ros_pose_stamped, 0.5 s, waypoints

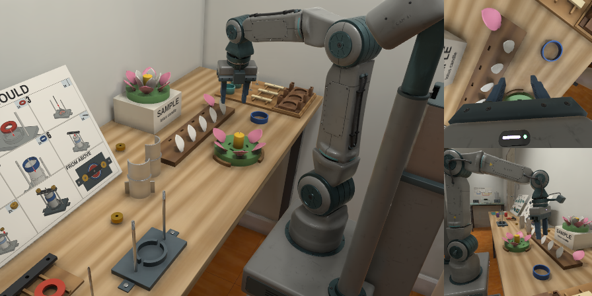R 423 -141 106, 8 -10 -99, -76 -65 0, 54. Camera -120 901 649, 41 -75 -52, -86 -51 6
pose: {position: {x: 0.4233, y: -0.1406, z: 0.1064}, orientation: {x: 0.906, y: -0.417, z: 0.059, w: 0.029}}
gripper: {position: 0.0539}

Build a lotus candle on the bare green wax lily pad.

pose: {position: {x: 0.4757, y: -0.1699, z: 0.1069}, orientation: {x: 0.983, y: -0.176, z: 0.055, w: 0.008}}
